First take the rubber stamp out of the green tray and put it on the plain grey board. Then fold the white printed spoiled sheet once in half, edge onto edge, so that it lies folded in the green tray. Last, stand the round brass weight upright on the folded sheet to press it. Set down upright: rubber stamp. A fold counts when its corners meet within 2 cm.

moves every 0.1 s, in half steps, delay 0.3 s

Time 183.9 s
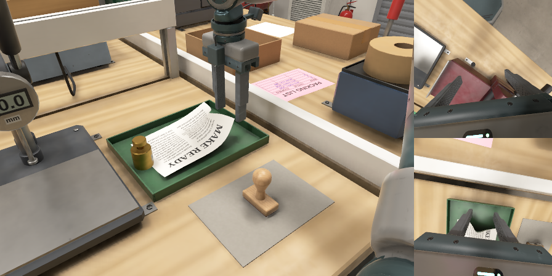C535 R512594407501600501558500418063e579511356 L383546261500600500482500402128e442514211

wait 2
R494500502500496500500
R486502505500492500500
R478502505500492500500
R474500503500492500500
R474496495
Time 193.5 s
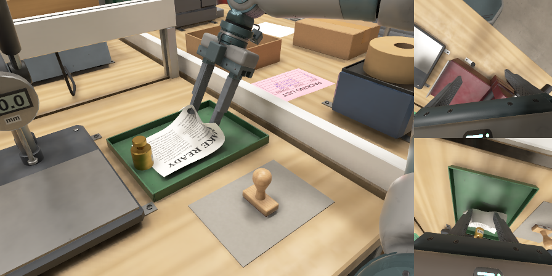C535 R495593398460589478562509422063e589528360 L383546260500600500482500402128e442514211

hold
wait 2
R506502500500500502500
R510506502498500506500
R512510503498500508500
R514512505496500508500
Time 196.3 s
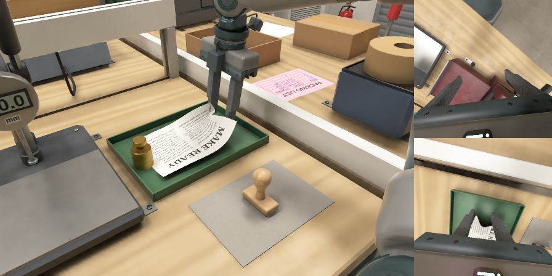C535 R506597406490599504562509422050e584516357 L383546260500600500482500402128e442514210

hold
hold
R500496498
R494496494502500502500
R489494487
R483492483
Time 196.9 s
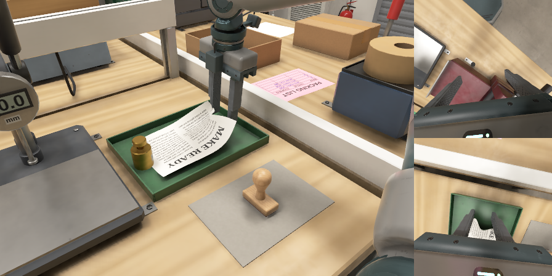C535 R508597406495600507562509422050e582514356 L383546260500600500482500402128e442515211

R481492481502500502500
R479490479
R479490479
R481488481
R481488481
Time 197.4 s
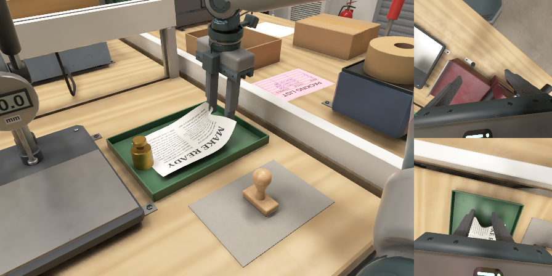C535 R505596404494599508562510422050e581513356 L383546260500600500482500402128e442515211

R481488481498498504500
R479490481492498510500
R479494481485498519500
R483498483479496527500
R485502485475496533500
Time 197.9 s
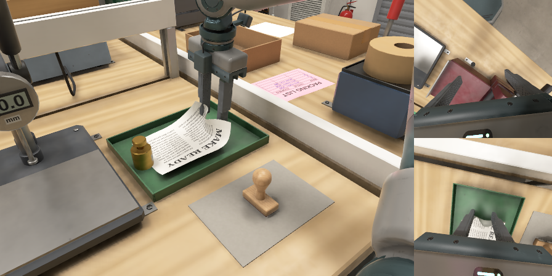C535 R501595401493599508562510422050e580512356 L383546260500600500482500402128e443515211

R489502487470496537500
R489502487468496537500
R490500490468496535500
R494498494477496525500
R496498496
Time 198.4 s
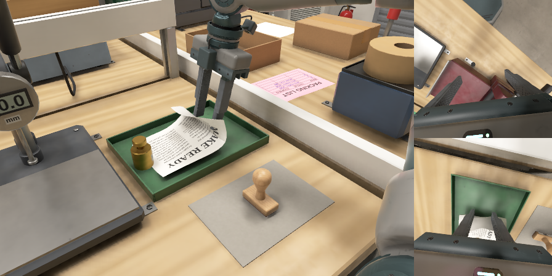C535 R498595399477597495562510422050e586520358 L383546261500600500482500402128e443515211

hold
hold
R502496496500500502500
hold
R502498498
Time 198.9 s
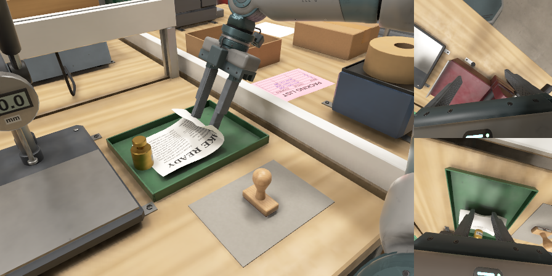C535 R496595398462590480562509422050e590529360 L383546261500600500482500402128e442515211

hold
hold
hold
R498494494496500504500
R494490492492500508500
R491488488487498511500
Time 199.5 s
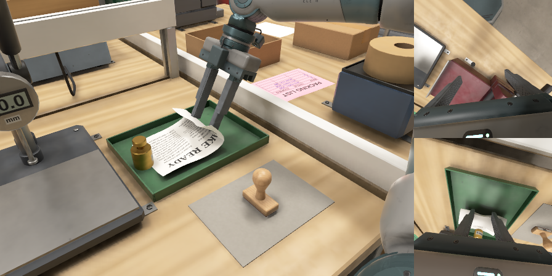C535 R496595398462590480562509422050e590529360 L383546260500600500482500402128e442515211

R489486487487498511500
R487488485487498511500
R489488487490498510500
R489490487490500508500
R489490487492500506500
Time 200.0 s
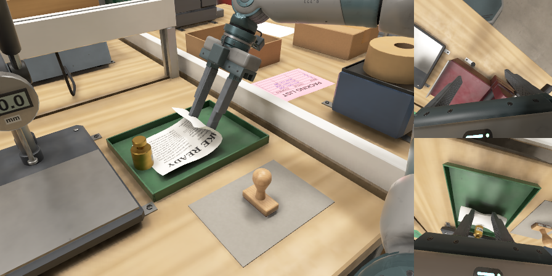C535 R494594396457586474562507422050e591532361 L383546261500600500482500402128e442515211

R490494490494500504500
hold
hold
hold
hold
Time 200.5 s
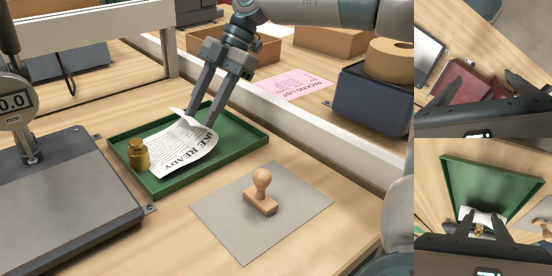C535 R492592395454583469562506421050e590533361 L383546260500600500482500402128e442515211

R496492494492500510500
R492490490485498517500
R489488487483498521500e506540510
R489488487485498517500e502534510
R489490485487498513500e498528510
R491490488490498510500e496520508 Le498498496
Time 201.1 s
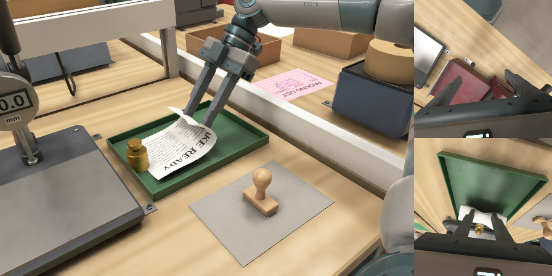C535 R491592394449579466562505421050e591535362 L383546260500600500482500402128e442515211

R492494490e494514508
Re494510506
R498496494 Le500500500
hold
hold
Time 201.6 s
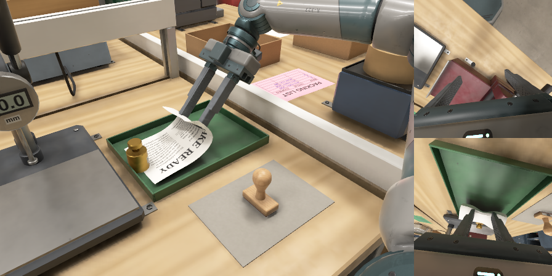C535 R489590392444572459562504422050e591539363 L383546260500600500482500402128e442515211

hold
hold
R496500494
R494500492
R491500488
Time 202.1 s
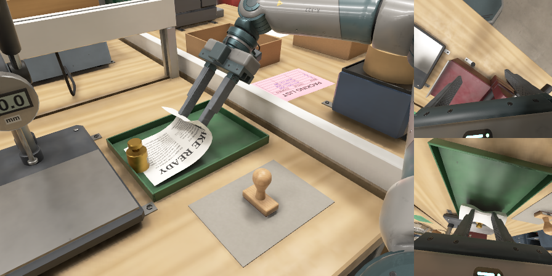C535 R489590392444572459562504422050e591540363 L383546260500600500482500402128e442514210

R489500487
R489500487
R487500487
R487500487
R487500485
